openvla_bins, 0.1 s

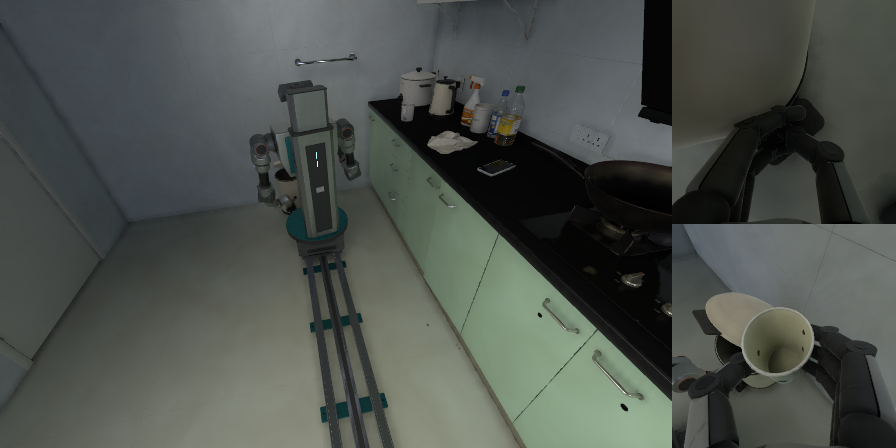R -239 -600 2207, -67 18 72, 45 -68 58, 49, tips 0 -38 145, 23 30 147, 0 29 147, -23 27 146. L -349 -105 2414, 22 37 90, 83 41 -38, 0, tips 0 -1 142, 23 13 139, 0 -11 149, -23 6 139. Base. Camera 1422, -6 -79 -61

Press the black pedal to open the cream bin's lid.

114 138 133 128 126 126 70 128 128 128 128 128 128 128 128 128 128 128 128 128 128 129 128 128 128 0 128 131 130 128 127 129 128 126 129 128 126 129 128 128 128
